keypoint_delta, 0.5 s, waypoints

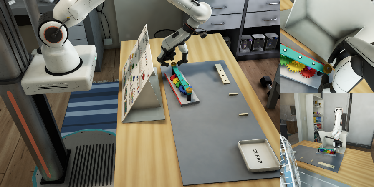R 114 771 1170, 0 100 -1, -99 0 -10, 24, tips 23 35 154, 24 98 156, 9 62 105, -14 58 92, -30 56 83. Base. Camera 842, -5 63 78, 100 7 0

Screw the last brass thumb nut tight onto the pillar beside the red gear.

R507458505495500502505500497t500499500i500500500m500500500r500499501l501499502 B500500500
